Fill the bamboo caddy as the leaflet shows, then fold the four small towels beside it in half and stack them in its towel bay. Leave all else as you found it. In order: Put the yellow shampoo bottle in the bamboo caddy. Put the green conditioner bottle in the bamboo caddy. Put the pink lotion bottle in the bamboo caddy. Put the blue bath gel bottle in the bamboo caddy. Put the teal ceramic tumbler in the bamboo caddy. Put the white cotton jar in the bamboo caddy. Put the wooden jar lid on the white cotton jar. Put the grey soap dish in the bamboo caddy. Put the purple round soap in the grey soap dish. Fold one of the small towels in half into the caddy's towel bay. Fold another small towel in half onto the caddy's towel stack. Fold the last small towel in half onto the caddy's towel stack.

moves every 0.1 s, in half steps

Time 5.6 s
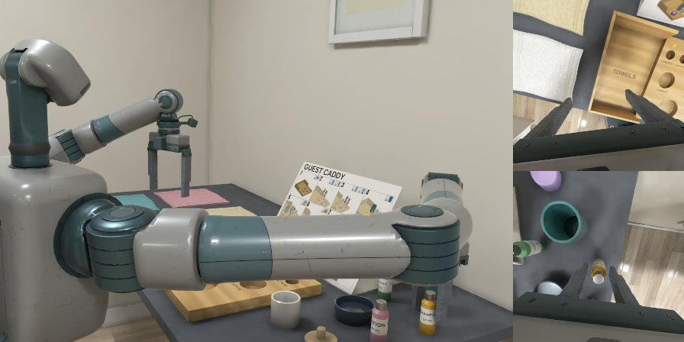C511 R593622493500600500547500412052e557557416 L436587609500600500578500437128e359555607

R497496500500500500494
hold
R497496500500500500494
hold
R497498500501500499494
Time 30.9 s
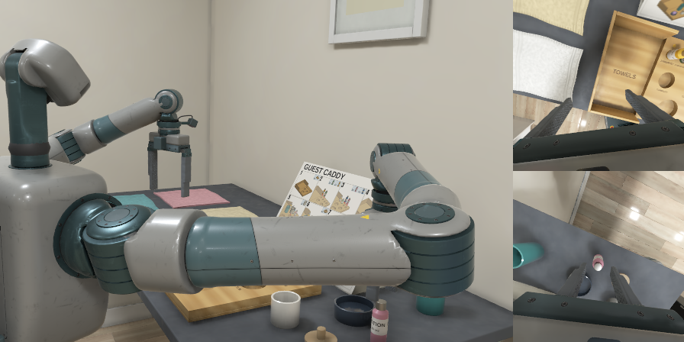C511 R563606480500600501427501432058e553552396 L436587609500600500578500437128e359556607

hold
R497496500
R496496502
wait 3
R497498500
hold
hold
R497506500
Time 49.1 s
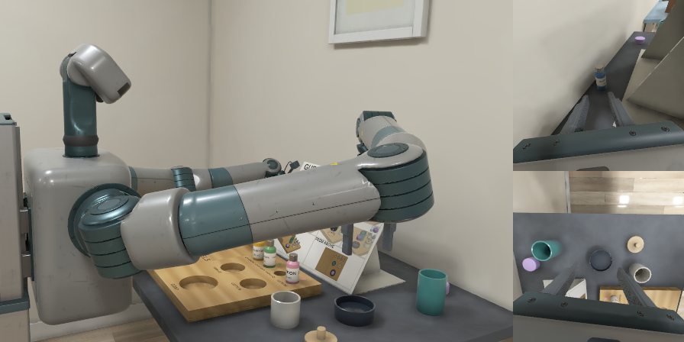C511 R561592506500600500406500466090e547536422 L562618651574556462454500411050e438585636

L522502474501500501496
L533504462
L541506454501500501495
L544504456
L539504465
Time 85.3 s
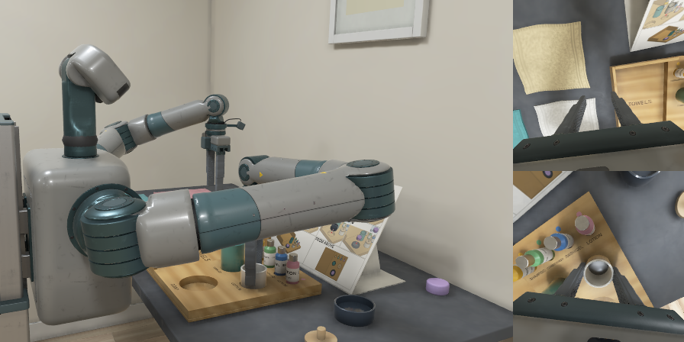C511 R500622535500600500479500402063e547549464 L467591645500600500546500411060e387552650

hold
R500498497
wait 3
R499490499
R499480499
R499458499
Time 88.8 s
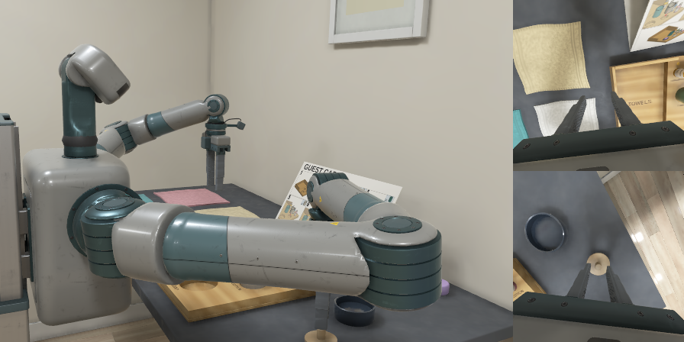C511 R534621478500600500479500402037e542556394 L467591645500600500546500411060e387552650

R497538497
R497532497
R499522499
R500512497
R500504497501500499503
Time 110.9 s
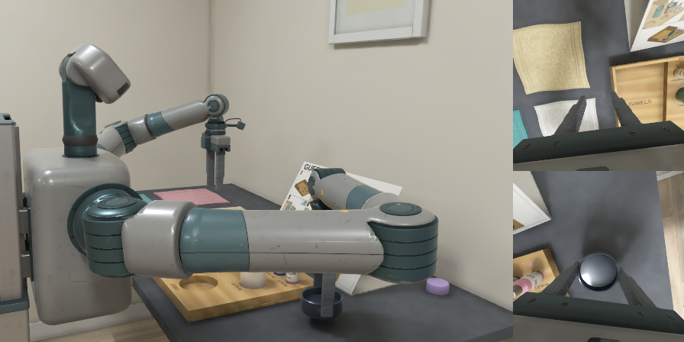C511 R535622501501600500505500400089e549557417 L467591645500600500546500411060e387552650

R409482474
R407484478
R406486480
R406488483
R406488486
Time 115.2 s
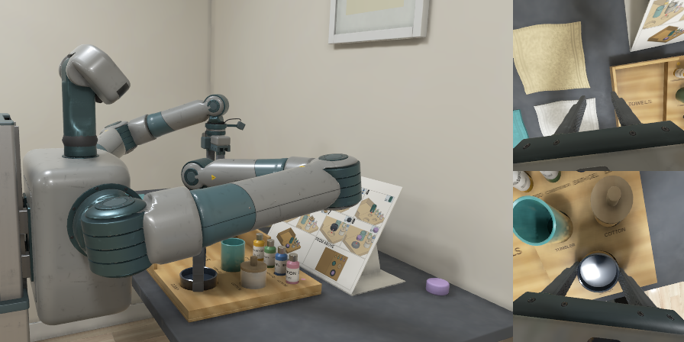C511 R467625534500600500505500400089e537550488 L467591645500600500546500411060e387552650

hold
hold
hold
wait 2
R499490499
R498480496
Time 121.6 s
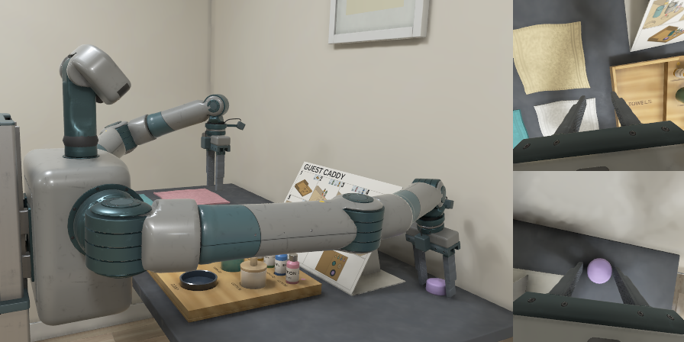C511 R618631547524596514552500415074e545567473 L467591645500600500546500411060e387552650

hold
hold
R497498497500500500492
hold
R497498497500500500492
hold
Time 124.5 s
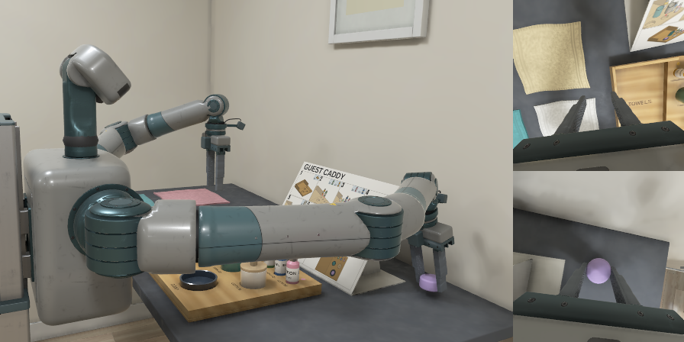C511 R610625539525596514552499414054e550564455 L467591645500600500546500411060e387552649

R409494430
R406494430
R406494430
R406494430
R406494430
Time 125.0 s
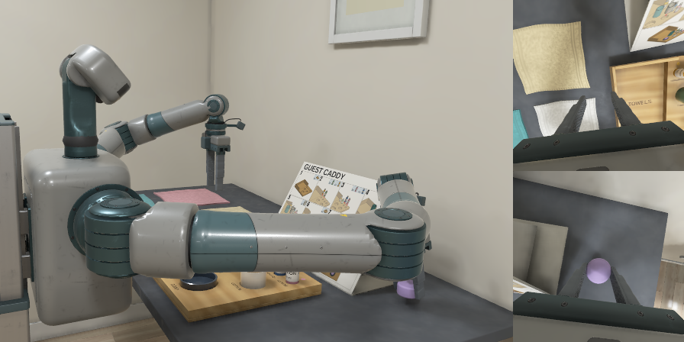C511 R591624525525596515552500415054e551564433 L467591645500600500546500411060e387552650

R406494430
R405494435e492494429
R402492440500502503500e491490437
R404492447499512501500
R405492454499526501500
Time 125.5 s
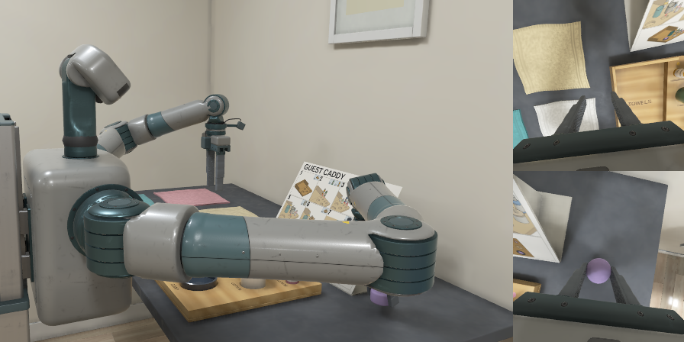C511 R572623513525596514550500414054e550562418 L467591645500600500546500411060e387552650

R408490463499538501500
R409490468500544503500
R409488471500546503500
R407486476500548503500
R406486477500548500500
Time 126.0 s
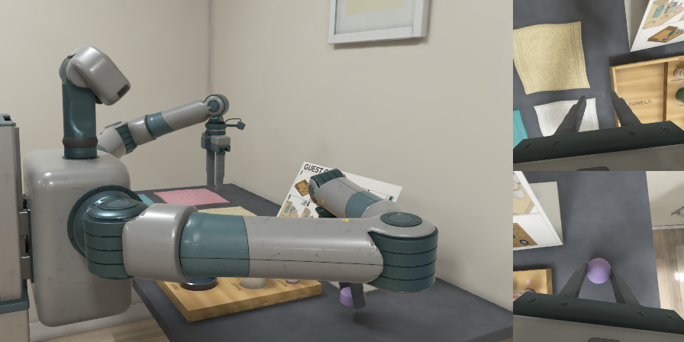C511 R553621506527596507523500403054e550561418 L467591645500600500546500411060e387552649

R406486477500548500500
R406488480500548500500
R405488481499548501500e506470552
R402490484499548501500e503452561
R398490486499548501500e499434568
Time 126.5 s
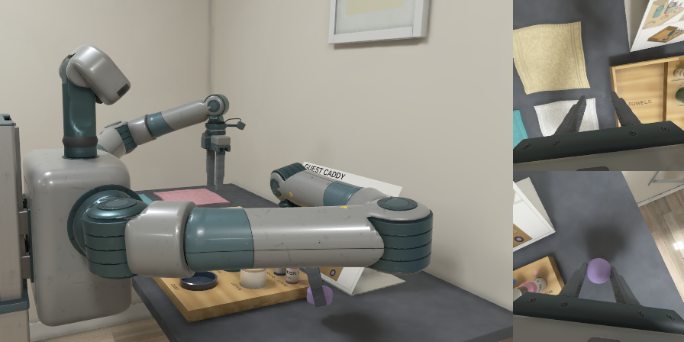C511 R536619503528596498493501400054e551556427 L467591645500600500546500411060e387552650

R395492489500548503500e493430574
R394492490500548503500e492444581
R392494492500548503500e491462588
R392494494499548501500e491474594
R392494494500548500500
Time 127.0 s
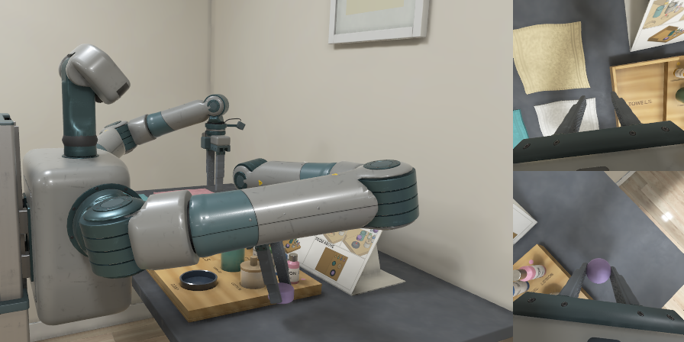C511 R515618501526596489460501409054e549545444 L467591645500600500546500411060e387552650

R392494497500548500500
R395494503501548501500
R398494511500546503500
R403494527500538503500
R406496544500528503500
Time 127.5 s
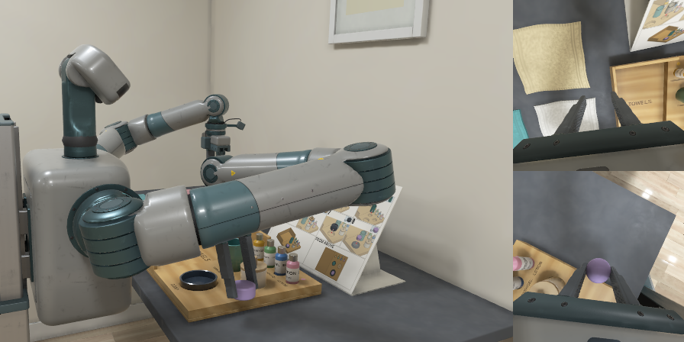C511 R492617503520596481430501429054e545541465 L467591645500600500546500411060e387552650

R414496562501518501500e454484613
R423496576500512500500
R429496584500508500500
R432498587501508501500
R437498584
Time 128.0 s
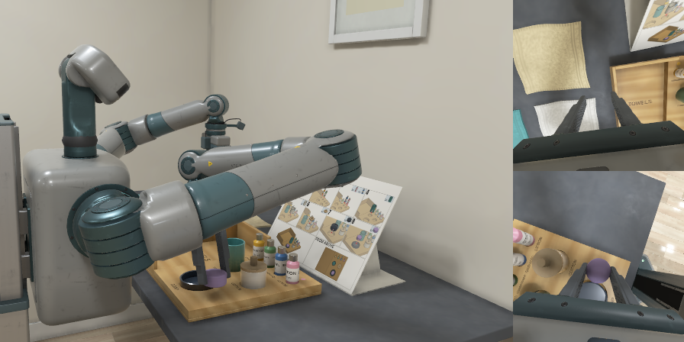C511 R476616518518596478423500436053e534538489 L467591645500600500546500411060e388552650

R443500578503506500500
R452502565
R462508552503504500500
R474512533
R485512519
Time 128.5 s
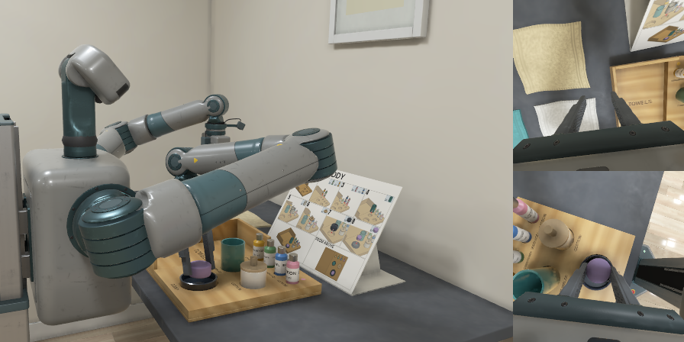C511 R467618532517596478421500439053e526539502 L467591645500600500546500411060e388552649

R493508507
R497504503500500500500
hold
hold
hold
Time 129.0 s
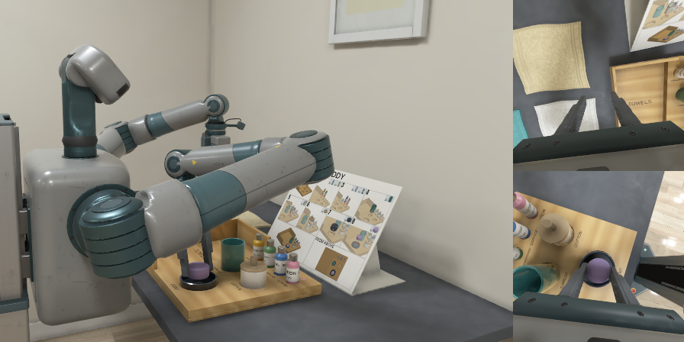C511 R466619533517596478421500439053e525540503 L467591645500600500546500411060e388552649

hold
hold
hold
R501498499
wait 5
R501502499
R501504499
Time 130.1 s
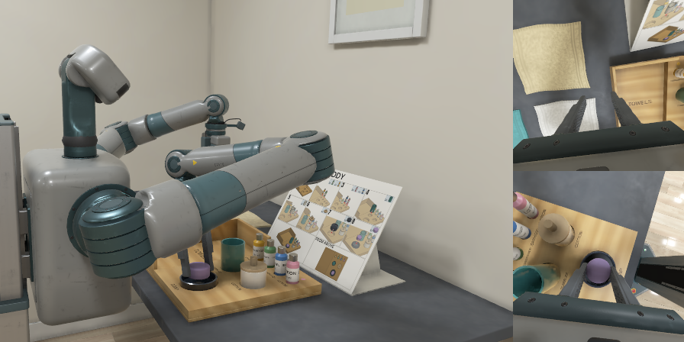C511 R466619533517596478421500439053e525541503 L467591645500600500546500411060e388552649

R501508499
R499508499
R499508499
R499508499
R499508499
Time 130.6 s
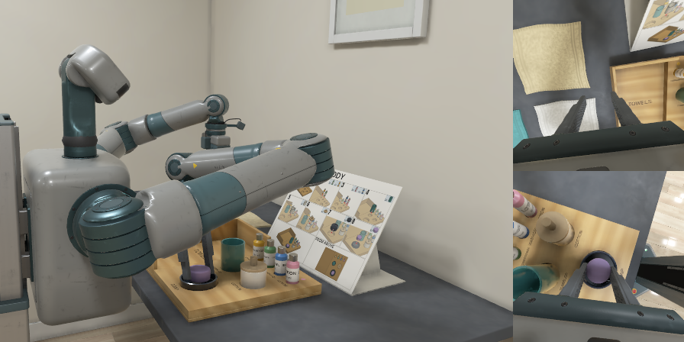C511 R466621534517596478421500439053e525542504 L467591645500600500546500411060e388552649

R500508497
R500508497
hold
hold
hold
hold
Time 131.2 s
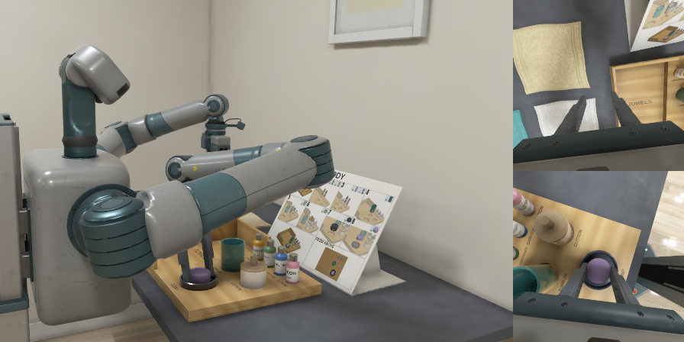C511 R466623534517596478421500439053e525543504 L467591645500600500546500411060e388552649

R499498499500500500514
R499498499500500500505
hold
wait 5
R500494497 L500492497
R500482497e500482500 L500480497e503484500
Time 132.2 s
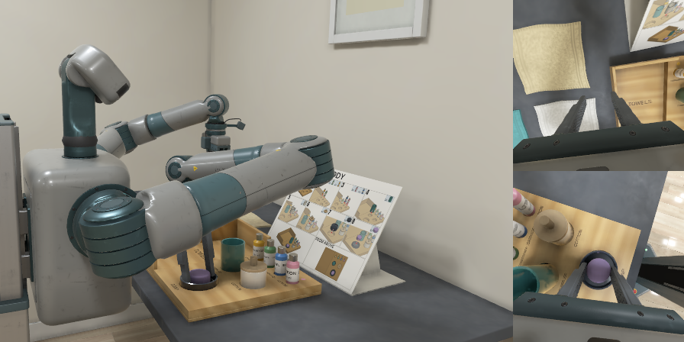C511 R466623534517596478421500439057e525543504 L467591645500600500546500411060e388552649

R500464497e500464500 L500462497e503466500
R499444499e500446500 L498444496e503450500
R497432497e499438499 L498432496e504442498
R497436497e500444497 L497436497e506446500
R500446497e501452499 L499446499e503452500
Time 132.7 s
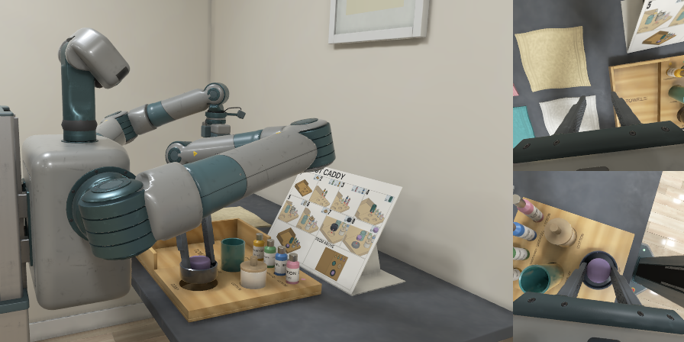C511 R466613534517596478421500439057e525533504 L467580645500600500546500411060e388543649

R500448497e501452499 L499448499e503454500
R500450497e500454500 L500452497e503454500
R499454499e501456501 L498454496e503456500
R497466497e502468504 L498468496e500462500
hold
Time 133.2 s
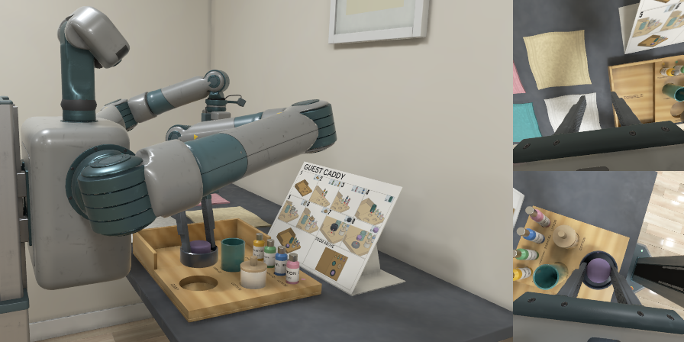C511 R466603534517596478421500439057e525524504 L467571645500600500546500411060e388533649

hold
hold
R500496497 L500496497
hold
hold
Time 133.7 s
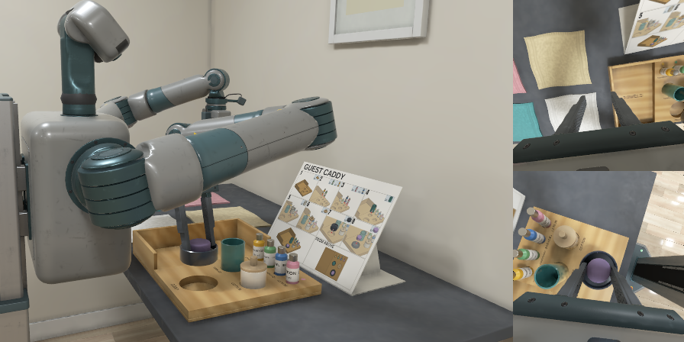C511 R466603534517596478421500439057e525523504 L467571645500600500546500411060e388532649

R500498497
R500502497
R498506496
R498510496
R498512496
R500512497
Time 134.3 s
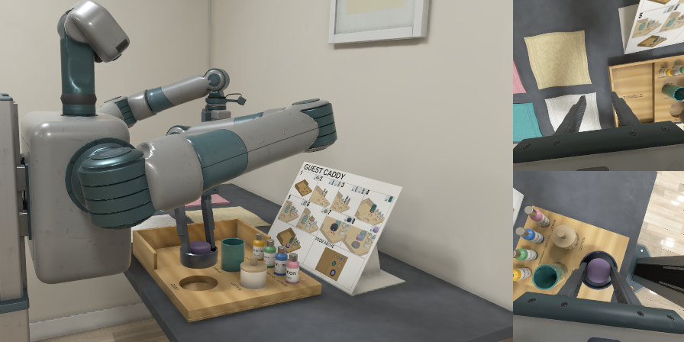C511 R466605533517596478421500439057e525524504 L467571645500600500546500411060e388532649

R500512497
R499512499
R497512497
R497512497
R498512496
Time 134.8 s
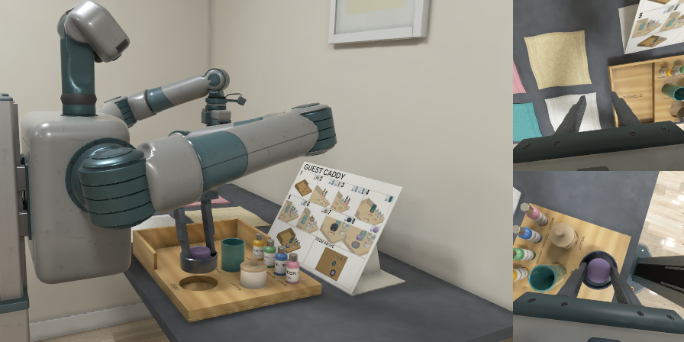C511 R466608533517596478421500439057e525526505 L467571645500600500546500411060e388532649

R500512497
R500512497
R499510499
R499510499
R499512499
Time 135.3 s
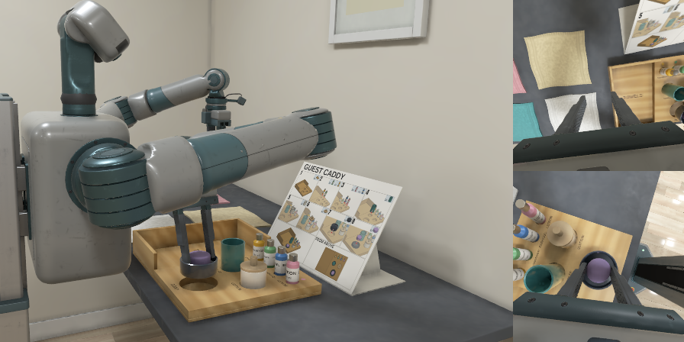C511 R466611533517596478421500439057e526528505 L467571645500600500546500411060e388532649

R500512497
R500512497
R500512497
R499512499
R499512499
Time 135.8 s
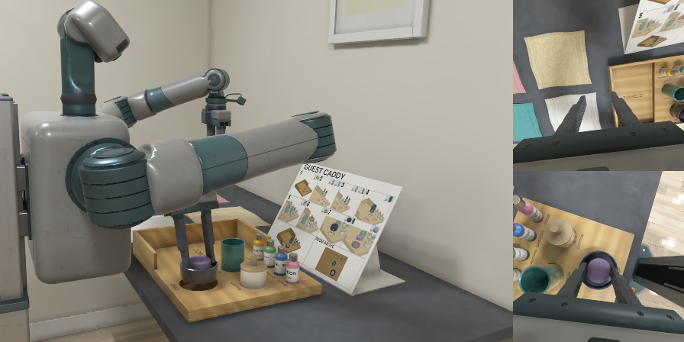C511 R466614533517596478421500439057e526531506 L467571645500600500546500411060e388532649

R497512497
R498512496
R498512496
R500512497
R500512497
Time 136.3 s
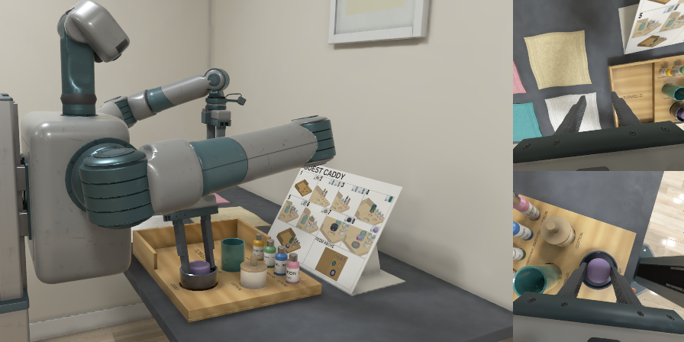C511 R466617533517596478421500439057e526533506 L467571645500600500546500411060e388532649

R499512499
R499512499
R499512499
R500512497
R500512497
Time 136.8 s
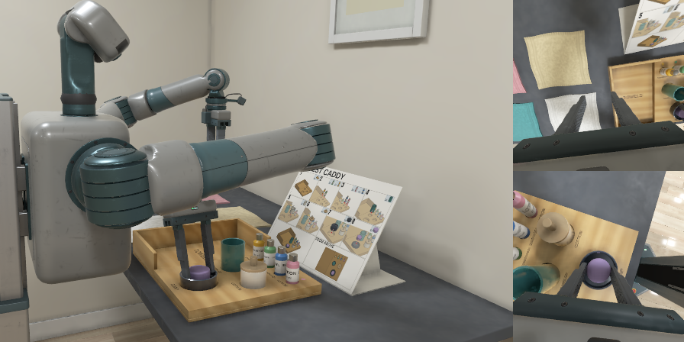C511 R466620533517596478421500439057e526535506 L467571645500600500546500411060e388532649

R500512497
R499510499
R499508499
hold
R500502497
hold
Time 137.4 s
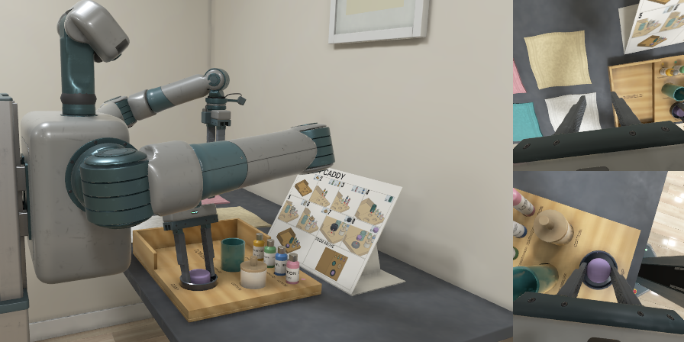C511 R466623533517596478421500439057e525536507 L467571645500600500546500411060e388532649

hold
R500500497500500500497
hold
R500498497500500500497
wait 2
R497496497500500500496
R497492497500500500509
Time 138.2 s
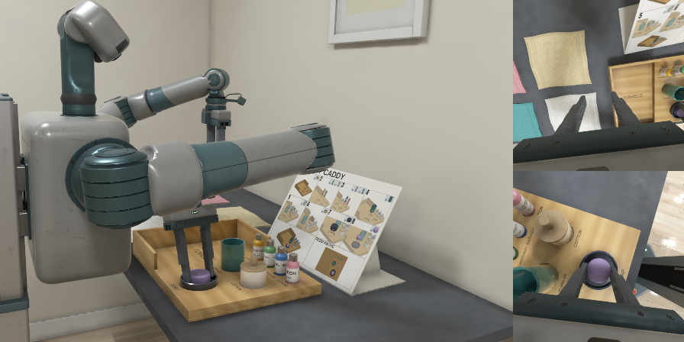C511 R466623533517596478421500439053e526536507 L467571645500600500546500411060e388532649

R499490499
R500486497
R500488497
R500490497
hold
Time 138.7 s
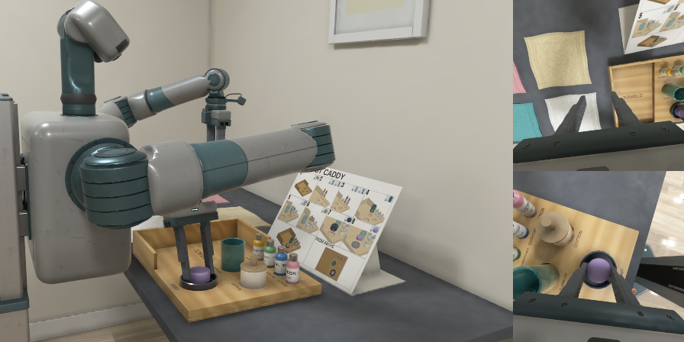C511 R466621533517596478421500439054e526535506 L467571645500600500546500411060e388532649

hold
hold
R499498499501500499514
R499498499501500499512
hold
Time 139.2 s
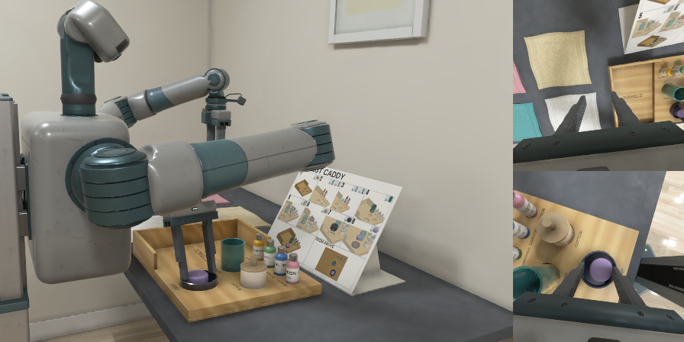C511 R466621533517596478421501439066e525535507 L467571645500600500546500411060e388532649

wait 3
R500492497
R500486497
R500472497
R498460496
R498452496
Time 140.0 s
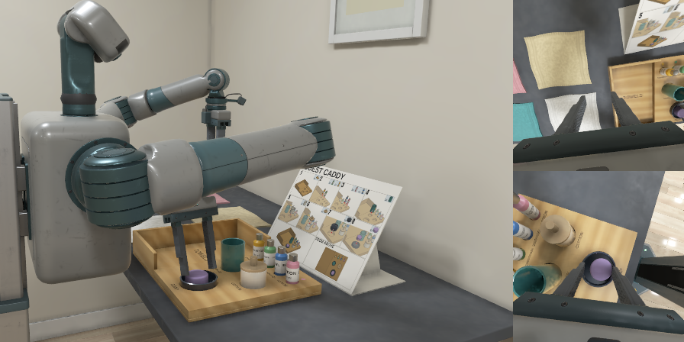C511 R466617533517596478421501439066e525532506 L467571645500600500546500411060e388532649

R498450496
R500460497
R500470497
R500484497
hold
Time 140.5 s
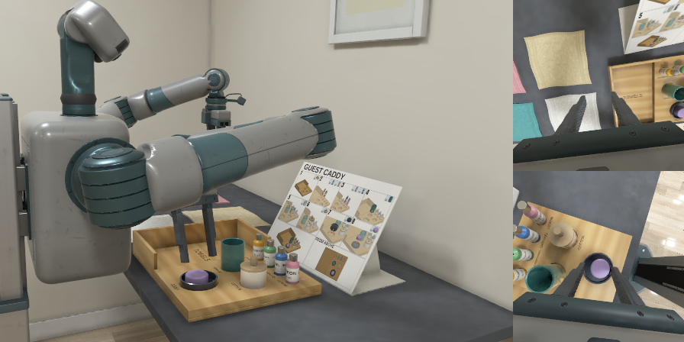C511 R466610533517596478421501439066e526528505 L467571645500600500546500411060e388532649

R499496499
hold
hold
R500500497501498501504
R500502497504494504500
R500504497506488508500
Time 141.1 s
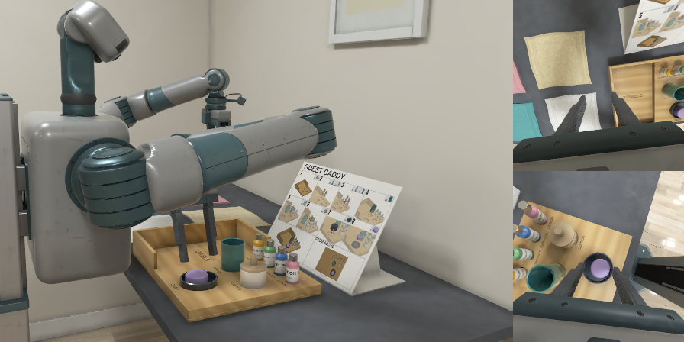C511 R466609533517596479421501438070e526528504 L467571645500600500546500411060e388532649

R499508499509482511505
R499510499512476514500
R499514499515470517505
R497516497517464519500
R497518497518462522504
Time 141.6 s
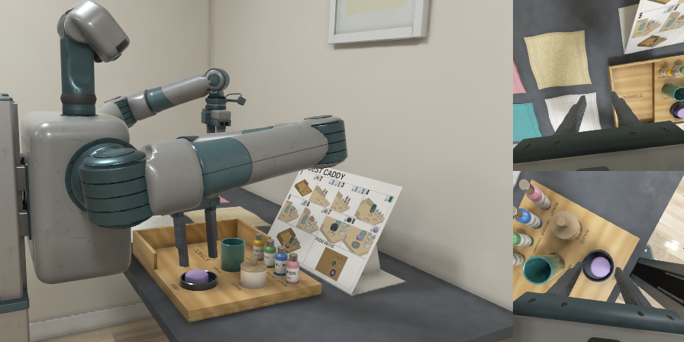C511 R466612534511599488431499427080e532532498 L467571645500600500546500411060e388532649

R496522499516466521500
R497526500515470517500
R497534500510480512500e522536468
R499536499e509534484
R498532496e503524494
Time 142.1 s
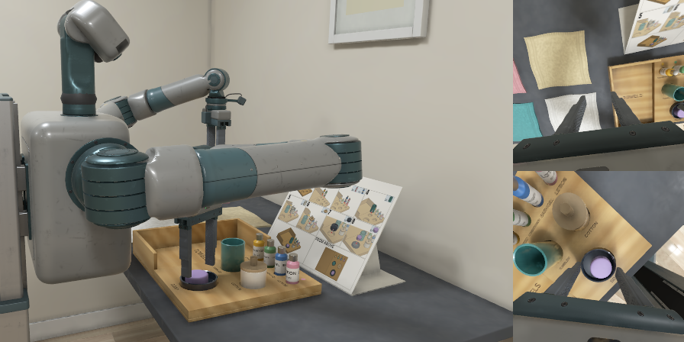C511 R466618534500600500449500414084e537540490 L467571645500600500546500411060e387532649

R498522496e503516497
R500512497e503508497
Re500506500 Le503500500
hold
hold
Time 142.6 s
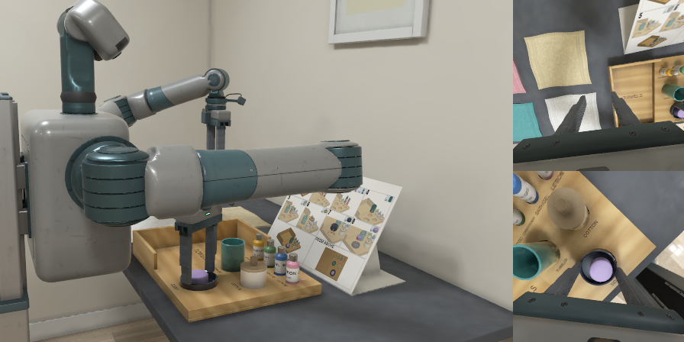C511 R466621534499600500449499414084e538543490 L467571645500600500546500411060e387532650

hold
hold
R498498496500500500497
hold
R500498497500500500497
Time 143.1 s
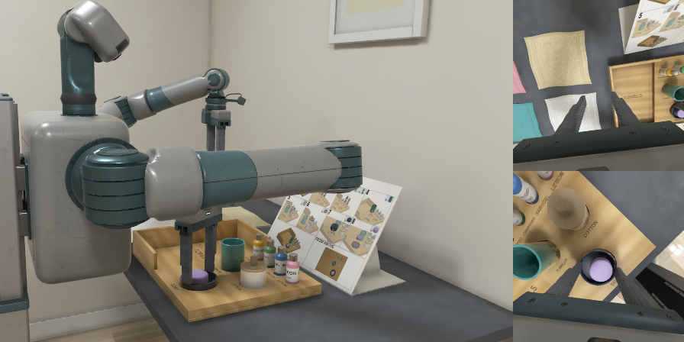C511 R466621534499600500449499414081e538543490 L467571645500600500546500411060e387532649

hold
R499498499501500499497
hold
R499500499500500500497
R500500497500500500500
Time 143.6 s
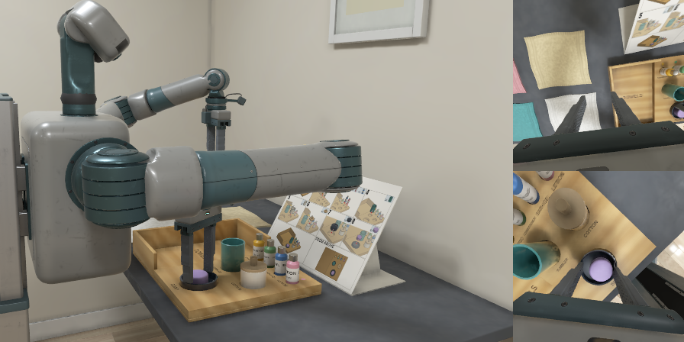C511 R466621534500600500449500414072e538542490 L467571645500600500546500411060e387532649

R500500497500500500497
hold
R500498497500500500497
hold
R499498499500500500497
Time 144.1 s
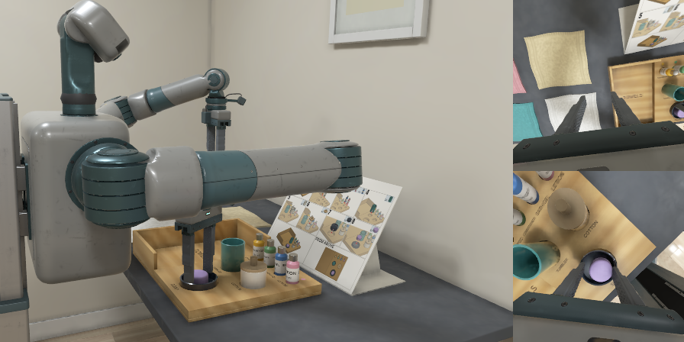C511 R466621534500600500449500414066e538543490 L467571645500600500546500411060e387532649

hold
hold
hold
R500498497500500500497
hold
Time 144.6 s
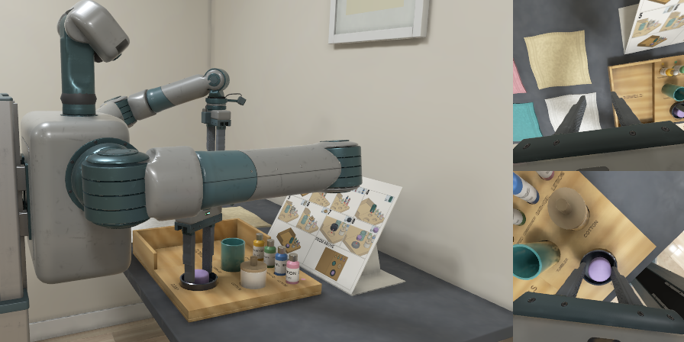C511 R466621534500600500449500414060e537542490 L467571645500600500546500411060e387532649

R500498497500500500497
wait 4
R500498500
hold
R501498501
hold
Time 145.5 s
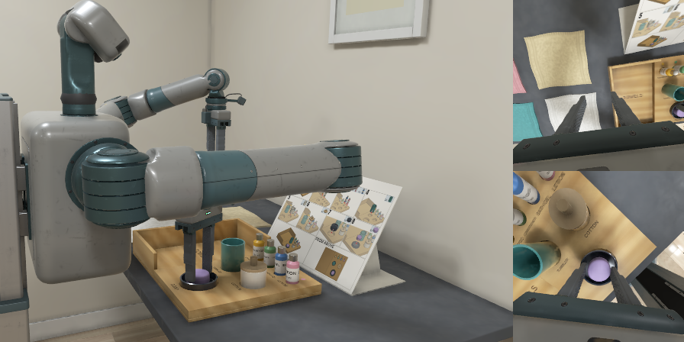C511 R466621534500600500449499414057e538542490 L467571645500600500546500411060e387532649

R500500500500500500513
hold
hold
hold
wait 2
R500494497 L500498494500504500500
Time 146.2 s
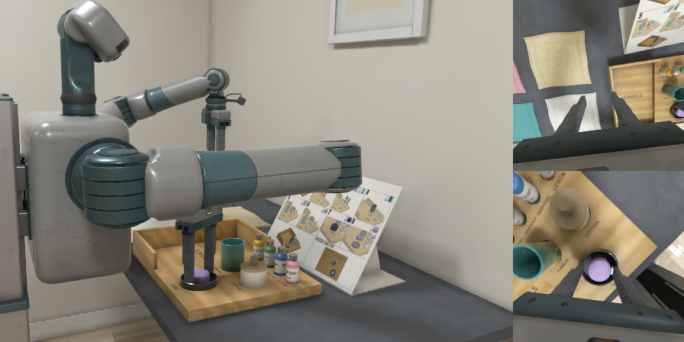C511 R466621534500600499449499414070e537543490 L467571645500600500546500411060e387532649

R500488497 L501498493500508500500
R500476497 L504500490500514500500
R500464497 L505500489500522500503
R499448499 L508502483500532500500
R499438499 L509504479500540500495
